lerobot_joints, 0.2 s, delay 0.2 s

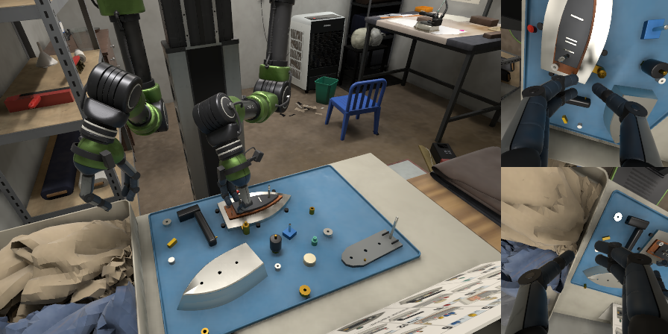R joints 9 -3 134 -32 -102 -141, 413 -331 992, 0 0 -100, -46 89 0, 29, tips 0 -24 145, 12 23 147, -12 23 147. L joints -47 8 103 -31 -92 -125, 425 -72 892, -7 -1 -100, 96 26 -7, 20, tips 0 20 146, 12 -17 146, -12 -17 146. Torso joints 654. Base. Camera 975 -220 1419, -76 26 -59, 36 93 -4
{"right_j1.pos": 8.8, "right_j2.pos": -3.0, "right_j3.pos": 134.0, "right_j4.pos": -32.2, "right_j5.pos": -102.2, "right_j6.pos": -141.3, "right_grip.pos": 23, "right_thumb_x.pos": 0.0, "right_thumb_y.pos": -23.5, "right_thumb_z.pos": 145.3, "right_index_x.pos": 11.5, "right_index_y.pos": 23.1, "right_index_z.pos": 146.7, "right_middle_x.pos": -11.5, "right_middle_y.pos": 23.1, "right_middle_z.pos": 146.7, "left_j1.pos": -46.6, "left_j2.pos": 8.0, "left_j3.pos": 103.5, "left_j4.pos": -31.3, "left_j5.pos": -92.0, "left_j6.pos": -125.3, "left_grip.pos": 16, "left_thumb_x.pos": 0.0, "left_thumb_y.pos": 19.9, "left_thumb_z.pos": 145.7, "left_index_x.pos": 11.5, "left_index_y.pos": -17.3, "left_index_z.pos": 146.2, "left_middle_x.pos": -11.5, "left_middle_y.pos": -17.4, "left_middle_z.pos": 146.3, "t1.pos": 654.1, "forward.pos": 0.0, "left.pos": 0.0, "turn_left.pos": 0.0}

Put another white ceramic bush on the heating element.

{"right_j1.pos": 8.8, "right_j2.pos": -3.1, "right_j3.pos": 134.0, "right_j4.pos": -32.2, "right_j5.pos": -102.2, "right_j6.pos": -141.3, "right_grip.pos": 24, "right_thumb_x.pos": 0.0, "right_thumb_y.pos": -23.7, "right_thumb_z.pos": 145.4, "right_index_x.pos": 11.5, "right_index_y.pos": 22.6, "right_index_z.pos": 146.2, "right_middle_x.pos": -11.5, "right_middle_y.pos": 22.6, "right_middle_z.pos": 146.2, "left_j1.pos": -35.6, "left_j2.pos": 17.9, "left_j3.pos": 88.5, "left_j4.pos": -27.9, "left_j5.pos": -81.7, "left_j6.pos": -131.7, "left_grip.pos": 15, "left_thumb_x.pos": 0.0, "left_thumb_y.pos": 18.9, "left_thumb_z.pos": 145.3, "left_index_x.pos": 11.5, "left_index_y.pos": -17.0, "left_index_z.pos": 146.2, "left_middle_x.pos": -11.5, "left_middle_y.pos": -17.5, "left_middle_z.pos": 146.2, "t1.pos": 654.2, "forward.pos": 0.0, "left.pos": -0.1, "turn_left.pos": 0.0}
